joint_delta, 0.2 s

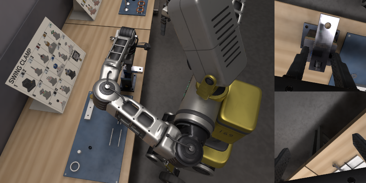R joints 0 103 20 121 -68 100 -130, 309 -360 234, 0 0 -100, 25 97 0, 110. L joints 102 -5 -96 76 -77 86 -82, 411 -102 148, 0 0 -100, -31 95 0, 41. Torso joints 346. Base. Camera 108 393 898, 24 -44 -87, -90 -44 -2

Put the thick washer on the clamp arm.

L520499517490516523494500 B500500500
